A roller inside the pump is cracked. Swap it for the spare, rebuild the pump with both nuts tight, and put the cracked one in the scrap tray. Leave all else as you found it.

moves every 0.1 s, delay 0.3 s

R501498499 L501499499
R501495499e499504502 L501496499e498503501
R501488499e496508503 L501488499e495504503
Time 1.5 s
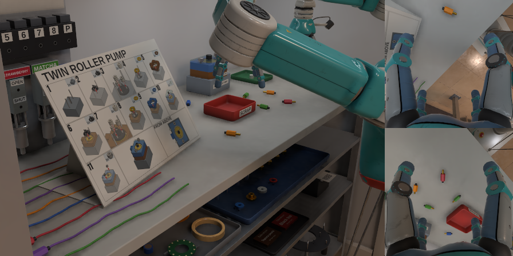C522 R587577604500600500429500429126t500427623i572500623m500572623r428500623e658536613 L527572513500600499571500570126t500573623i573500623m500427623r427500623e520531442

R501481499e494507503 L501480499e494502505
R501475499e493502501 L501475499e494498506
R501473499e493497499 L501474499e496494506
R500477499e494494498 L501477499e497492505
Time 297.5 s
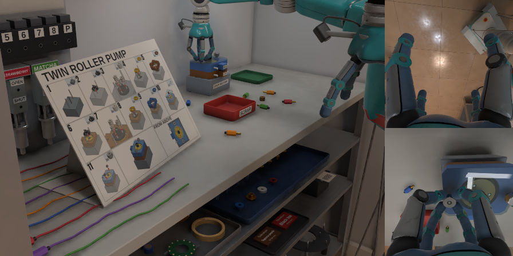C522 R507586638499600500600501509019t500485622i516500622m500517623r484500623e576529616 L567555409501600500482500598126t500573623i573500623m500427623r427500623e615529363

R501499500500496500500t500495501i505500501
R501499500500478499500r498500501
R501499500500458499500e499500498
R501499500500448500500
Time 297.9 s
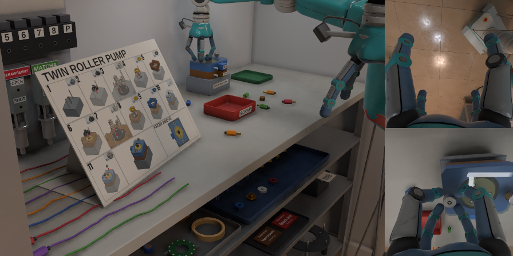C522 R507586638499600500599501510031t500478622i522500622m500523622r477500622e576529616 L567555409501600500482500598126t500573623i573500623m500427623r427500623e615529363

R501498500500446500500
R502498501500446500500
R501499500500446500500
R500499500500446499500e498501498
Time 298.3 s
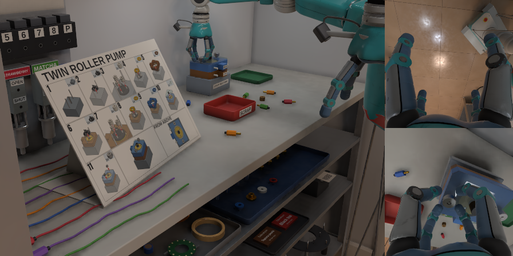C522 R507586638500600500575500566034t500476623i524500623m500524623r476500623e576529616 L567555409501600500482500598126t500573623i573500623m500427623r427500623e615529363

R501499500500446499500
R501498500499447500500
R501499501499447500500
R501499501500446500500
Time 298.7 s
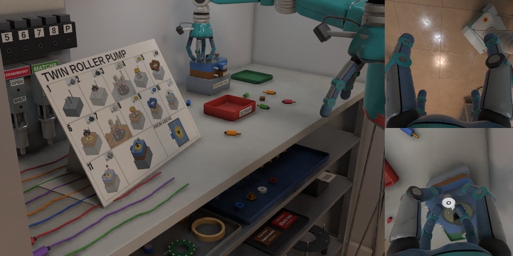C522 R507586638500600501504499600034t500476623i524500623m500524623r476500623e576530616 L567555409501600500482500598126t500573623i573500623m500427623r427500623e615529363

R501499500500446499500e499499498
R501498500500446499500
R500498500500446500500
R501499500500446500500
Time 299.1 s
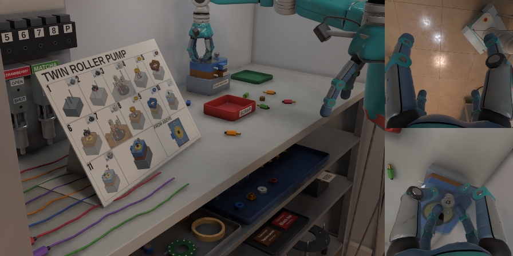C522 R507586638500600500431500572034t500476623i524500623m500524623r476500623e577531617 L567555409501600500482500598126t500573623i573500623m500427623r427500623e615529363

R501499500500447500500
R501498500500447500500
R501499500500446500500
R501499500500446499500e499500499
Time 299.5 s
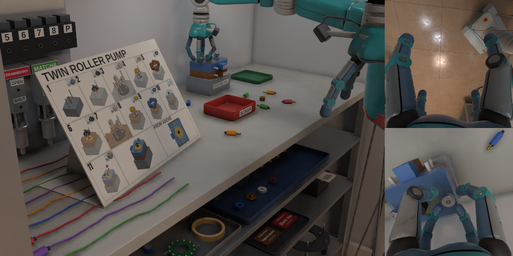C522 R507586638500600500400500499034t500476623i524500623m500524623r476500623e577532617 L567555409501600500482500598126t500573623i573500623m500427623r427500623e615529363

R501498501500446499500
R500498500500446500500
R501499500500446500500
R501499500500446500500
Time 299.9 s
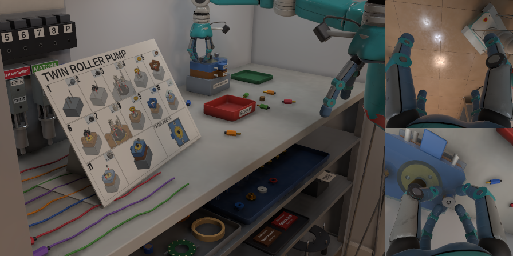C522 R507586638500600500431500427034t500476623i524500623m500524623r476500623e577532617 L567555409501600500482500598126t500573623i573500623m500427623r427500623e615529363

R501498500500446500500e499498500
R501498500500447499500
R501498500500447500500t500505500i496500500m500497501r504500500
R501500500499446500500t500511500i489500500m500489501r511500500
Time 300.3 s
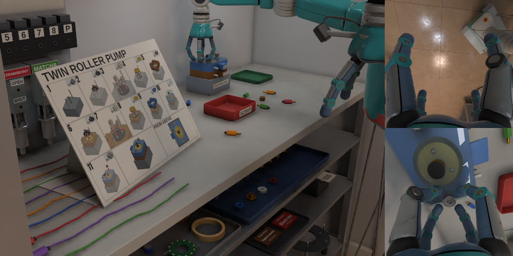C522 R507586638500600500505500400034t500476623i524500623m500524623r476500623e577533618 L567555409501600500482500598126t500573623i573500623m500427623r427500623e615529363

R501499501500450500500t500505498i493500497m500494498r507500497
R501498500500469500500t500503500i497500500m500497500r503500500
R501498500t500502499i497500499m500496498r503500499
Rt500509496i488500495m500487494r512500495
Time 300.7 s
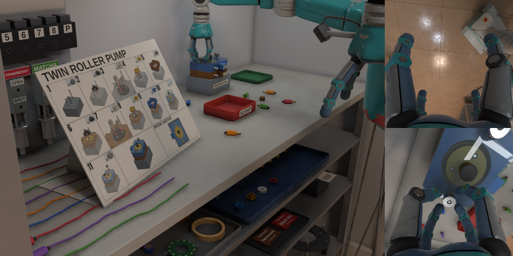C522 R507586638500600500575500434022t500483623i518500624m500519624r482500624e577534618 L567555409501600500482500598126t500573623i573500623m500427623r427500623e615529363

R500499500500505500500t500515492i479500488m500478488r521500488
R500499500500524500500t500512494i483500491m500483491r516500491
R501498500500543500500m500483491e500495498
R501498500500551500500
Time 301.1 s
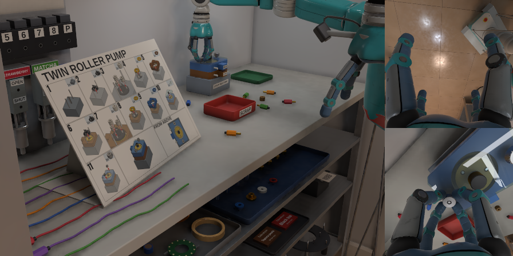C522 R507586638500600500585500448015t500486622i515500622m500515622r486500622e577534618 L567555409501600500482500598126t500573623i573500623m500427623r427500623e615529363

R501498500501553501500r516500491
R501498500501554501500i482500490m500482490
R500498500500554500500t500512494r517500491
R500498500500553500500t500512493m500481489r517500490
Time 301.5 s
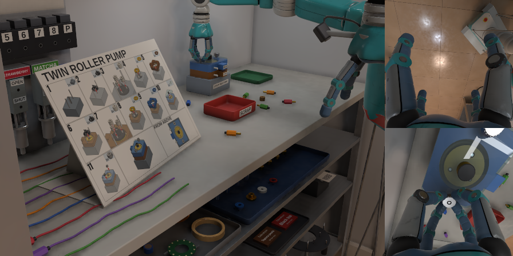C522 R507586638500600500538500408014t500487622i514500622m500514622r487500622e577533618 L567555409501600500482500598126t500573623i573500623m500427623r427500623e615529363

R500498500500553501500t500513492i480500488m500480488r518500489
R500498500500554501500t500515491i478500486m500478486r520500487e500495498
R500498500500554501500i477500486m500477486r521500487
R500498500500553501500
